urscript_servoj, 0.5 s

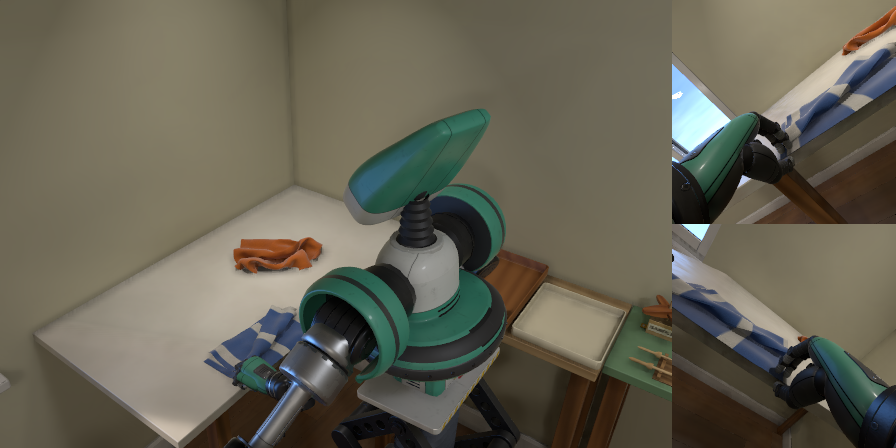R joints 13 47 -69 127 -46 -68 88, 371 -82 6, 52 4 -86, 85 5 52, 13, tips 15 34 124, 24 61 125, 6 62 125, -10 40 66, -21 39 60. L joints 14 63 -69 131 -45 -64 98, 370 158 6, 51 -2 -86, -86 4 -51, 11, tips 16 -36 123, 23 -61 125, 6 -62 125, -10 -41 65, -21 -39 59. Torso joints 275. Base. Camera -424 848 1072, 52 -68 -51, -79 -61 0
servoj([0.2194, 0.8185, -1.2084, 2.2182, -0.8106, -1.1921, 1.5281]) # right
rq_move(221) # right
set_thumb([0.015, 0.034, 0.124]) # right
set_index([0.024, 0.061, 0.125]) # right
set_middle([0.006, 0.062, 0.125]) # right
set_ring([-0.010, 0.040, 0.066]) # right
set_little([-0.021, 0.039, 0.060]) # right
servoj([0.2357, 1.0922, -1.2102, 2.2847, -0.7927, -1.1230, 1.7156]) # left
rq_move(226) # left
set_thumb([0.016, -0.036, 0.123]) # left
set_index([0.023, -0.061, 0.125]) # left
set_middle([0.006, -0.062, 0.125]) # left
set_ring([-0.010, -0.041, 0.065]) # left
set_little([-0.021, -0.039, 0.059]) # left
set_torso([0.275])
set_base([0.000, 0.000, 0.0000])

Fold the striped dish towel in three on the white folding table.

servoj([0.2307, 0.8045, -1.1970, 2.2242, -0.7559, -1.2101, 1.4870]) # right
rq_move(241) # right
set_thumb([0.015, 0.038, 0.123]) # right
set_index([0.024, 0.059, 0.125]) # right
set_middle([0.006, 0.060, 0.125]) # right
set_ring([-0.010, 0.040, 0.065]) # right
set_little([-0.021, 0.040, 0.059]) # right
servoj([0.2458, 1.0950, -1.2019, 2.2926, -0.7515, -1.1177, 1.6968]) # left
rq_move(238) # left
set_thumb([0.015, -0.037, 0.124]) # left
set_index([0.023, -0.058, 0.125]) # left
set_middle([0.006, -0.058, 0.125]) # left
set_ring([-0.010, -0.040, 0.065]) # left
